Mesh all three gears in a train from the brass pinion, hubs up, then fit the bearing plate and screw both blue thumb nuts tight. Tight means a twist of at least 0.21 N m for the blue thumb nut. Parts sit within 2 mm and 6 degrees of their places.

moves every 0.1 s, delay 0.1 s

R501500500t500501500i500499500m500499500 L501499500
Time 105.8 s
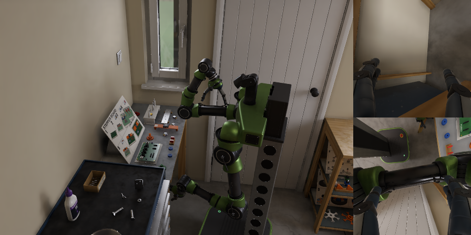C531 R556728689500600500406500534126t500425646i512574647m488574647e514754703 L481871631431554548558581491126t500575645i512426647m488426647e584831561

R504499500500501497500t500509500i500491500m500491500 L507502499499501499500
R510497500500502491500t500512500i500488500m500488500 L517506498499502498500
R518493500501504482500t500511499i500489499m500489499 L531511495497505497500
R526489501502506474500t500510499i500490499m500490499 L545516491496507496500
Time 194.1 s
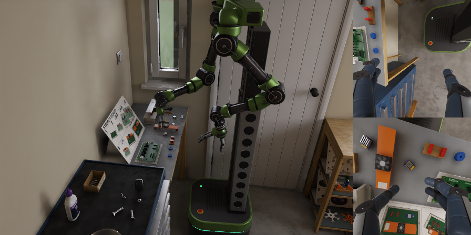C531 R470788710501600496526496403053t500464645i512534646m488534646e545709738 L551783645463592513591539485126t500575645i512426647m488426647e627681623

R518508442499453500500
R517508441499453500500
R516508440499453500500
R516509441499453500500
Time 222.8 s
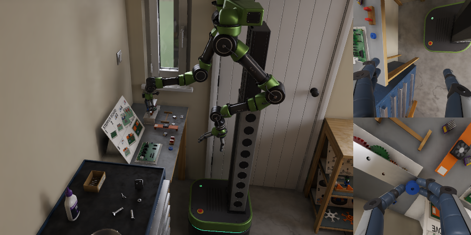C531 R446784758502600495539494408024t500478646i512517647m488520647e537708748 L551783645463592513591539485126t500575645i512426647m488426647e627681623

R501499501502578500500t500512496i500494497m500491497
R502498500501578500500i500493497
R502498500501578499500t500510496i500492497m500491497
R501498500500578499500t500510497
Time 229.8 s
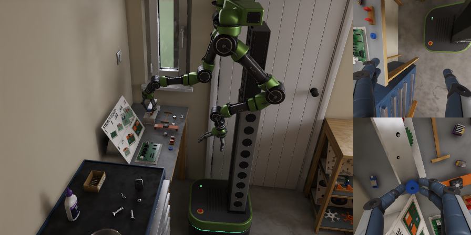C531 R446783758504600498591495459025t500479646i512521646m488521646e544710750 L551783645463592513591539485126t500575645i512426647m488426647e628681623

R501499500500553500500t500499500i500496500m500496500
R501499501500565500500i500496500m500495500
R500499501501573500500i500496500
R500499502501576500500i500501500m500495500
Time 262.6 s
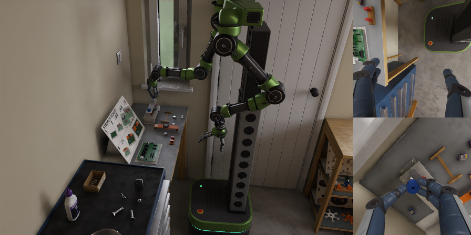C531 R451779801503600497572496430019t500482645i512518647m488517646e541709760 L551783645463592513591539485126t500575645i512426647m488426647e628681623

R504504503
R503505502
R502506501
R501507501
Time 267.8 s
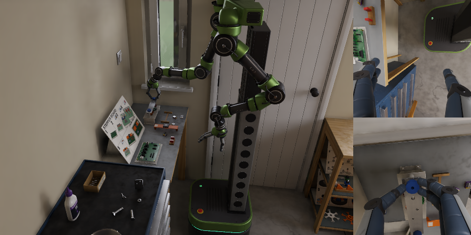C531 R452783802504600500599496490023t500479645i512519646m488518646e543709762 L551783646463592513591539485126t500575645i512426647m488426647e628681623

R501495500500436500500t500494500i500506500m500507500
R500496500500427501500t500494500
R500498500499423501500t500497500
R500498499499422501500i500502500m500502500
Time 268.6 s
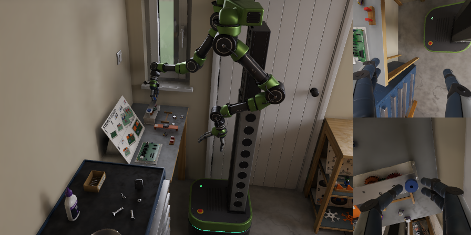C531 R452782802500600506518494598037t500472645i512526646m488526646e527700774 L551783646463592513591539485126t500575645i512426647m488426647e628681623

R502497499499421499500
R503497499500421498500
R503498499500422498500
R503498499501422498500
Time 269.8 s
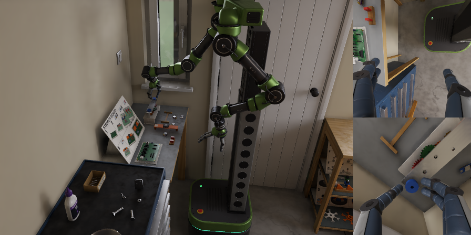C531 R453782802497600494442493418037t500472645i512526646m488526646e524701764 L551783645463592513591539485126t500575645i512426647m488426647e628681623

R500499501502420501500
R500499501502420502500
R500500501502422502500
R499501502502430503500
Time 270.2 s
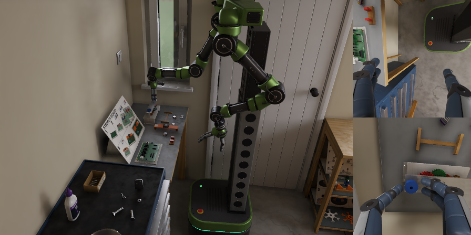C531 R453783802502600493515493401037t500472645i512526646m488526646e534706761 L551783645463592513591539485126t500575645i512426647m488426647e628681623

R498501502502441503500
R498500503502460503500
hold
hold
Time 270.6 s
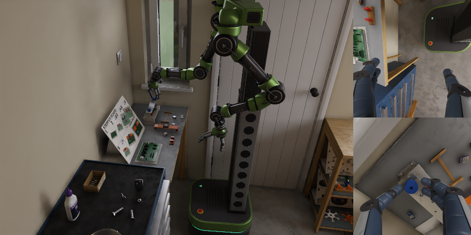C531 R453783802505600497575494434037t500472645i512526646m488526646e541708760 L551783645463592513591539485126t500575645i512426647m488426647e628681623

hold
hold
hold
Rt500504500i500497500m500497500
R500500499500502500500t500505500i500496500m500496500
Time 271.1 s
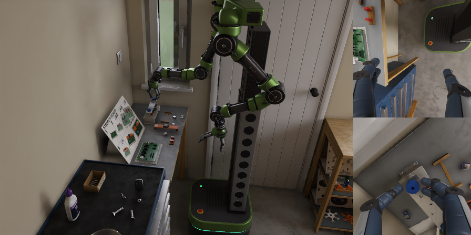C531 R452783803503600498579496439037t500472645i512526646m488526646e542709760 L551783645463592513591539485126t500575645i512426647m488426647e628681623

R500500500500507500500t500505500m500496500
R500500500500513500500t500505500i500496500m500496500
R501500500500525500500t500505500i500496500m500496500
R501500499500537500500t500505500i500496500m500496500
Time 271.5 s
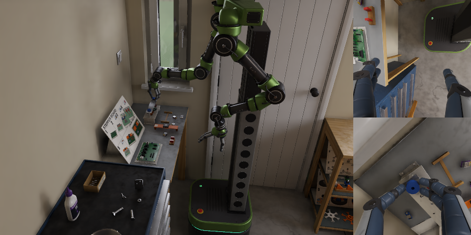C531 R452783803503600497576496435027t500478645i512522646m488522646e542709760 L551783645463592513591539485126t500575645i512426647m488426647e628681623

R501500499500553500500t500501500i500496500m500496500
R502500499500565500500t500500499i500496501m500496501
R502499500500573500500i500501500m500496500
R502499500501576500500t500501500i500502500m500495500
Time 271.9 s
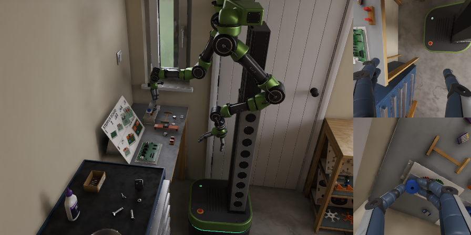C531 R453784802501600494525494403022t500478646i512518647m488517647e534706761 L551783645463592513591539485126t500575645i512426647m488426647e627681623

R501499500501577499500t500502500i500499500m500499500
R502499500501578499500t500506498i500495499m500497499
R502499500501578499500t500510496i500491498m500494497
R502499500500578499500t500512496i500491498m500492497
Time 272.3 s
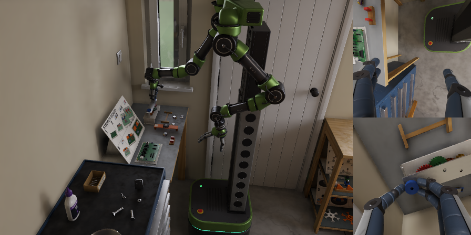C531 R453784802496600495444494417021t500479645i512517646m488516647e521699765 L551783645463592513591539485126t500575645i512426647m488426647e627681623

R502498500500578499500i500492497m500492497
R502498500499578499500
R502498499499578499500
R502498499499577499500
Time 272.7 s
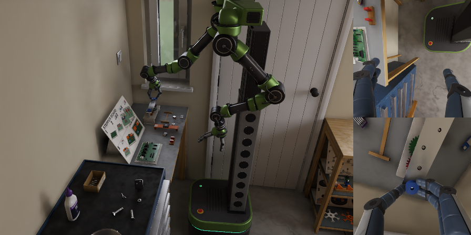C531 R453784802494600500401494489020t500480645i512517646m488516646e511691772 L551783645463592513591539485126t500575645i512426647m488426647e628681623

R501497499499577499500
R501497499499577499500
R501498499499578499500
R501498499498578500500
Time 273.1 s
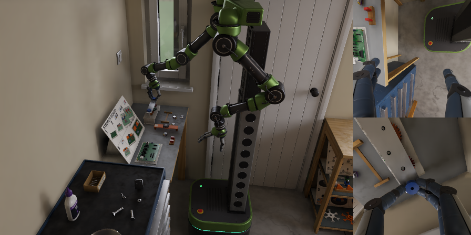C531 R452784801495600504420494559020t500480645i512517646m488516646e511689777 L551783646463592513591539485126t500575645i512426647m488426647e628681623

R501498499498578500500
R501498499499578501500
R501498499499578501500
R501498499499578501500
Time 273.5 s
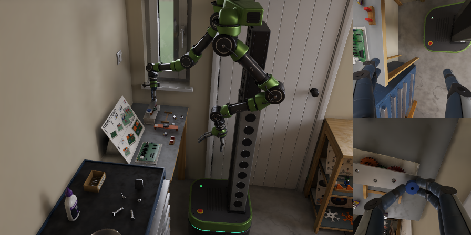C531 R452784802500600505492495600019t500480645i512517646m488516646e521696776 L551783646463592513591539485126t500575645i512426647m488426647e628681623

R501498499499578501500
R501497499500578501500
R501497500500578501500
R501497500501577502500
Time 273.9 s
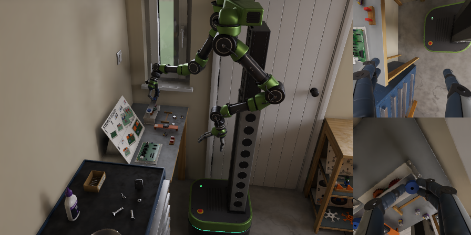C531 R452784802505600503578494563019t500480645i512517646m488516646e536706768 L551783646463592513591539485126t500575645i512426647m488426647e627681623

R501497500501570502500
R501498500502559502500
R500498500502539502500
R500498500502521502500
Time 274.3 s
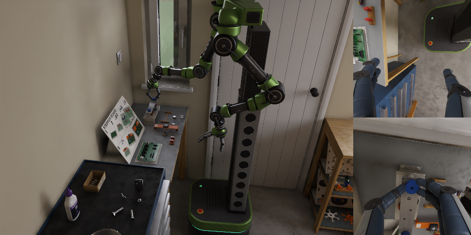C531 R452784802506600499600494500019t500479645i512516646m488515646e542708763 L551783646463592513591539485126t500575645i512426647m488426647e627681623

hold
hold
Rt500507498i500495499m500495499
hold
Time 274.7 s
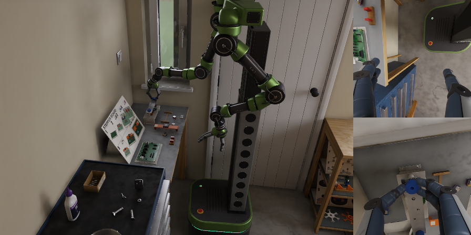C531 R452784802504600499598496481019t500479645i512516646m488515646e543709762 L551783646463592513591539485126t500575645i512426647m488426647e628681623

Rt500505499i500496499m500496499
R501498500500497500500t500502499i500498499m500498499
R501497499500492500500t500499500i500500499m500500499
R501495499500480500500t500498500i500502500m500502500
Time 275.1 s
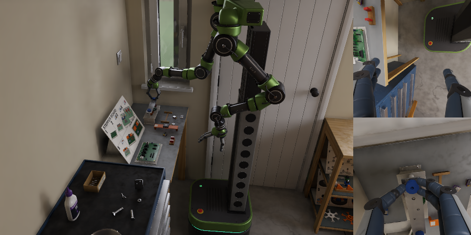C531 R452784802504600499598496483021t500479645i512517647m488516647e543709762 L551783645463592513591539485126t500575645i512426647m488426647e628681623

R501494499500466500500t500497500i500503500m500503500
R501495499500449500500t500496500i500504500m500504500
R501497499500436500500t500494500i500507500m500509500
R499498499500427501500t500496500
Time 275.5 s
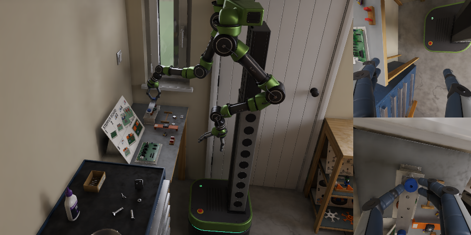C531 R453782802505600501597495522029t500475646i512521647m488520647e542708763 L551783645463592513591539485126t500575645i512426647m488426647e628681623

R499499499499423501500t500499500
R499499499499421501500
R500499500499421500500
R501499500499421500500
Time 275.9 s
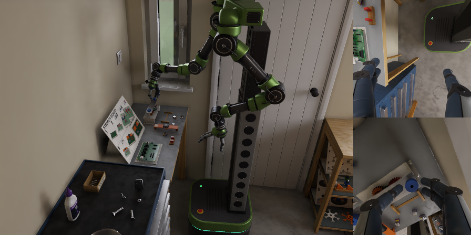C531 R452782802502600505549494587037t500472646i512526647m488526647e533704770 L551783646463592513591539485126t500575645i512426647m488426647e628681623

R502498499499421499500
R503498498499421499500
R503498498499422499500
R503499498500422498500
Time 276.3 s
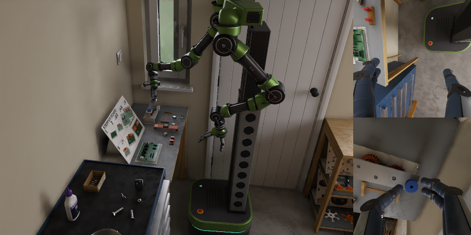C531 R452783802497600505465494593037t500473646i512526647m488527647e520696776 L551783646463592513591539485126t500575645i512426647m488426647e628681623

R502499499500421498500
R502498499501421498500
R502498500501421498500
R502498501501421499500
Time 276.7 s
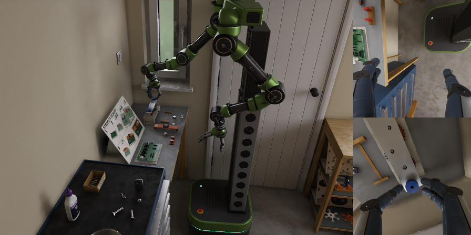C531 R453783802494600501406494534037t500473646i512526647m488527647e511690776 L551783646463592513591539485126t500575645i512426647m488426647e628681623

R502498501501421499500
R503499501502421499500
R502498501502421500500
R502499500502421500500
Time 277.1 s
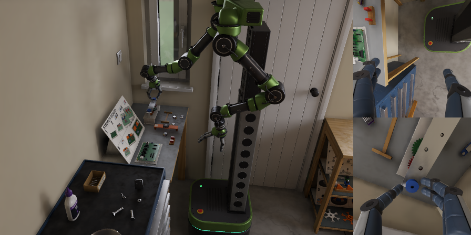C531 R453782802495600495419494441037t500473646i512526647m488527647e518697767 L551783645463592513591539485126t500575645i512426647m488426647e628681623

R501498501502421500500
R501499500502421500500
R500499501502421501500
R500500501502421502500
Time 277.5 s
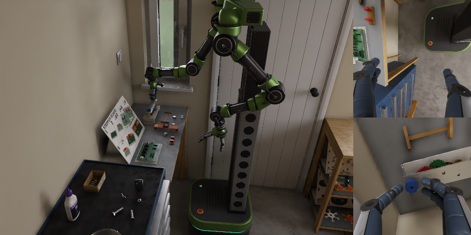C531 R453782802500600493482493402037t500473646i512526647m488527647e527703763 L551783645463592513591539485126t500575645i512426647m488426647e627681623

R500501501502422502500
R500502501502429503500
R499502502502440503500
R499501502502460503500
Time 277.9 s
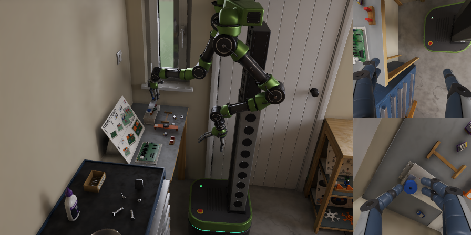C531 R453783802505600496567494426037t500473646i512526647m488527647e540708760 L551783645463592513591539485126t500575645i512426647m488426647e628681623

R499500502
hold
hold
hold
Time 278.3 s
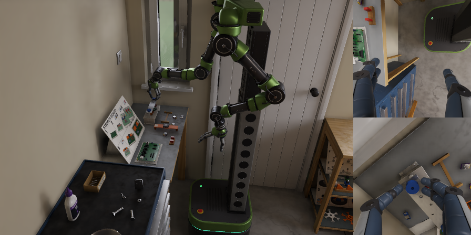C531 R452783802503600498579496439037t500473646i512526647m488527647e542709760 L551783645463592513591539485126t500575645i512426647m488426647e627681623

hold
R501500499t500504500i500496500m500495500
R501500499499502500500t500505500i500495500
R501500499500506500500t500505500i500495500m500495500
R501499499500513500500t500505500i500495500m500495500
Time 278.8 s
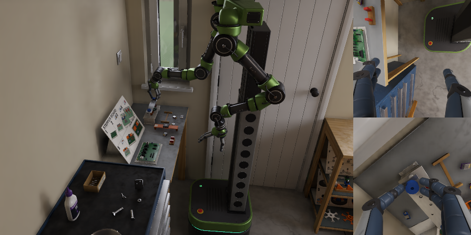C531 R453783802503600497578496438028t500477646i512522647m488522647e542709760 L551783645463592513591539485126t500575645i512426647m488426647e628681623

R501499500500525500500t500505500i500495500m500495500
R501499501500538500500t500501500i500495500m500495500
R501499501500553500500t500499500i500495500m500495500
R501499500500565500500i500495500m500494500
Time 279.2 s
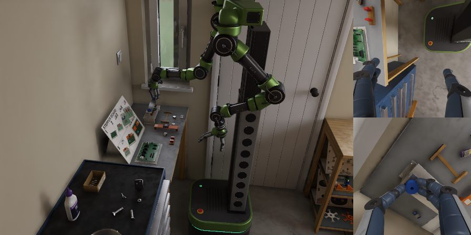C531 R453784802503600496558495419022t500478646i512517647m488518647e541708760 L551783645463592513591539485126t500575645i512426647m488426647e628681623

R501499500500573500500t500505498i500499499m500498499
R500498501501576500500t500510497i500498499m500496498
R500498502501578499500t500513496i500495498m500492497
R500498501501578499500t500512496i500493497m500490496
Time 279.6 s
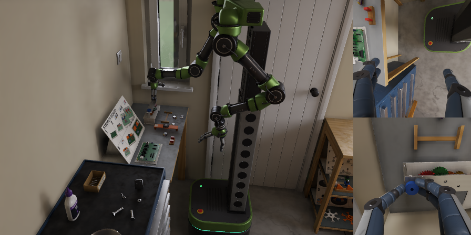C531 R453784802498600494484494402020t500480645i512515646m488518647e532705761 L551783645463592513591539485126t500575645i512426647m488426647e628681623

R500497501501578499500m500489496
R500497500500578499500t500510497
R500497501500578499500
R501497501499578499500
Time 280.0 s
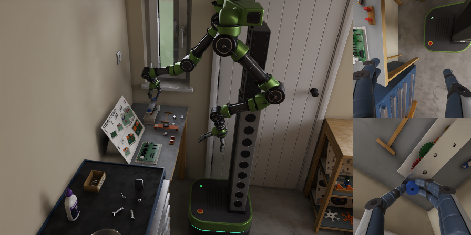C531 R453784801494600498410494458019t500481645i512514646m488518647e515695768 L551783645463592513591539485126t500575645i512426647m488426647e628681623

R501498501499578499500
R501498501499578499500
R501498501498578499500
R501498501498579500500
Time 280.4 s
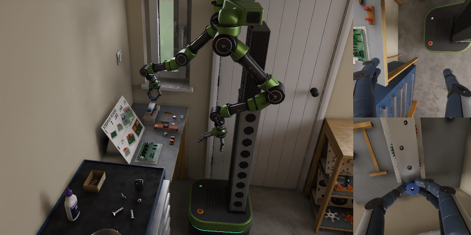C531 R453784801495600503405494530019t500481645i512514646m488518647e510689774 L551783645463592513591539485126t500575645i512426647m488426647e628681623

R501498501498579500500
R501498500498579501500
R501498500498578501500
R502498500498578501500
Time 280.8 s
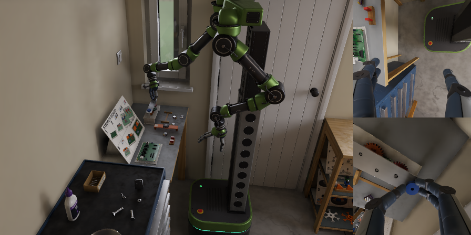C531 R452784801498600506461494592019t500480645i512514646m488518647e515692777 L551783645463592513591539485126t500575645i512426647m488426647e628681623

R502498500498579501500
R502498500499579501500
R502498499499579502500
R502499499499579502500
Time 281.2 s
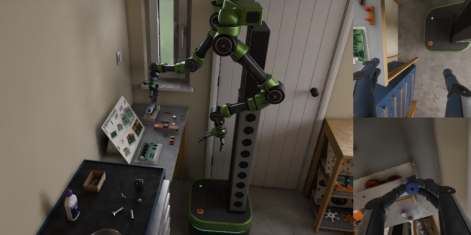C531 R452784802503600505544494590019t500480645i512514646m488518647e527701773 L551783646463592513591539485126t500575645i512426647m488426647e628681623

R502498499500579502500
R501498498500577502500
R501498498500570503500
R500498498500559503500i500495498
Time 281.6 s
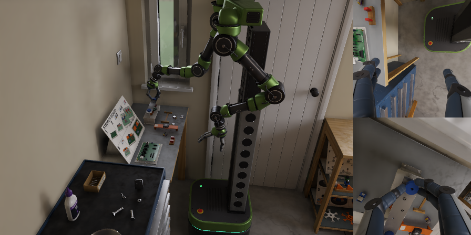C531 R452784802506600501598494516019t500480646i512513645m488517647e540708764 L551783646463592513591539485126t500575645i512426647m488426647e628681623

R499498498501540503500
hold
hold
hold
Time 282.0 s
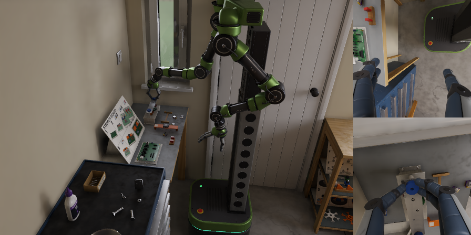C531 R452784802505600499598495483019t500480645i512514645m488517647e543709762 L551783646463592513591539485126t500575645i512426647m488426647e627681623

hold
hold
Rt500508497i500496499m500492497
R499498498500497501500t500503499i500498499m500497499
R499497497500492501500t500499500i500501500m500501500
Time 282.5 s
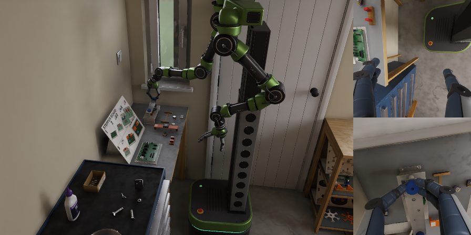C531 R452784802504600500598496482019t500480645i512514646m488518647e543709762 L551783646463592513591539485126t500575645i512426647m488426647e628681623

R499495497500479500500t500498500i500502500m500502500
R500494497500466500500t500497500i500503500m500503500
R500494498500449500500t500496500i500503500m500504500
R500495499500436501500t500493500i500509500m500507500
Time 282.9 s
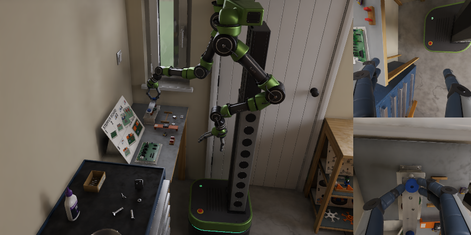C531 R452783802505600501600495506026t500477646i512518646m488520647e542708763 L551783645463592513591539485126t500575645i512426647m488426647e628681623

R499497500499427501500t500495500
R499498500499423501500t500498500
R499498499499421501500
R500498499498421501500t500501500
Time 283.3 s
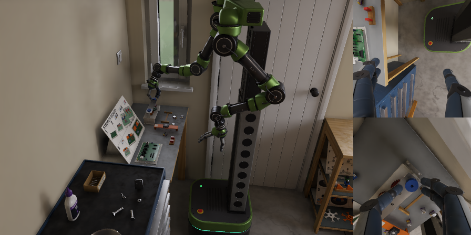C531 R452782802503600505566494575038t500472646i512526646m488526647e536705768 L551783645463592513591539485126t500575645i512426647m488426647e628681623

R501498499498421500500
R502498499499422499500
R502498499499422499500
R503498499500422499500
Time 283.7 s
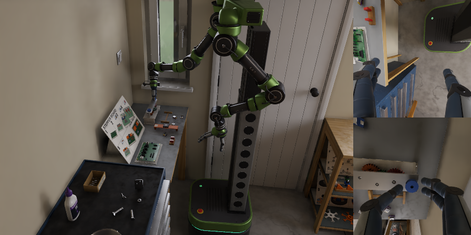C531 R452782802498600506486494599037t500472646i512527646m488527647e523698775 L551783646463592513591539485126t500575645i512426647m488426647e628681623

R503498499500421499500
R503498499500421498500
R502498500500421498500
R502498500501421498500
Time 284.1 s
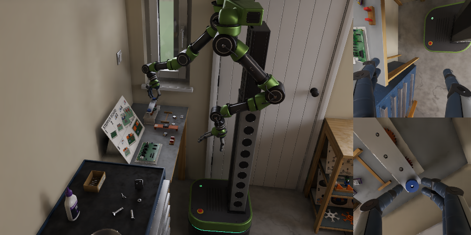C531 R453782802494600502415494553037t500472646i512527646m488527647e513691776 L551783646463592513591539485126t500575645i512426647m488426647e628681623

R502499501501421499500
R501499501502421499500
R502499501502421499500
R501498501502421500500
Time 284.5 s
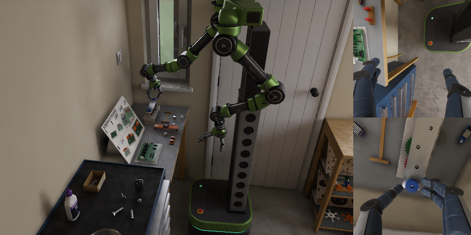C531 R453782802495600497409494460037t500472646i512527646m488527647e515694769 L551783645463592513591539485126t500575645i512426647m488426647e628681623

R502498501502421500500
R502499501502421500500
R502499501502421501500
R501499501502421501500
